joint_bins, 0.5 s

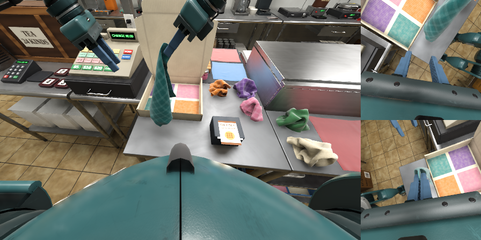R joints 149 17 -136 98 -7 39 -46, 452 29 356, 15 61 -78, 97 -23 1, 2. L joints 110 53 -90 95 -63 87 -31, 476 206 308, 6 -37 -93, -97 -24 3, 41. Torso joints 435. Base. Head 0 52. Camera 104 0 495, 62 0 -79, 0 -100 0

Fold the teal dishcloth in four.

122 119 145 100 96 180 153 0 97 166 140 141 156 95 65 71 128 128 128 128 128 128
